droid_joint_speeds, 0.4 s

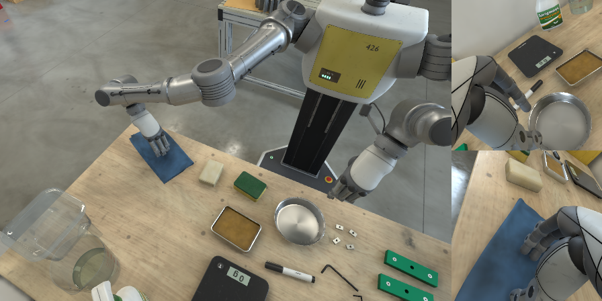R joints 87 24 123 71 -73 -105 -143, 541 -520 20, 0 0 -100, 41 91 0, 49, tips 13 18 134, 25 83 135, 6 84 135, -11 84 132. L joints 100 63 -85 117 -106 57 -104, 551 70 194, -3 -17 -99, -98 21 0, 17, tips 15 -28 134, 16 -74 136, 7 -47 80, -11 -43 71. Torso joints 736. Camera 948 -49 759, -54 -26 -80, -44 90 1

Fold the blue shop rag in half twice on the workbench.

[-0.02, 0.00, 0.01, -0.01, 0.03, 0.01, -0.01, 0.53, 0.000, 0.000, 0.000, 0.000, 0.000, 0.000, 0.000, 0.000, 0.000, 0.000, 0.000, 0.000, 0.00, 0.00, 0.00, 0.00, 0.00, 0.00, 0.00, 0.84, 0.000, 0.000, 0.000, 0.000, 0.000, 0.000, 0.000, 0.000, 0.000, 0.000, 0.000, 0.000, 0.000]
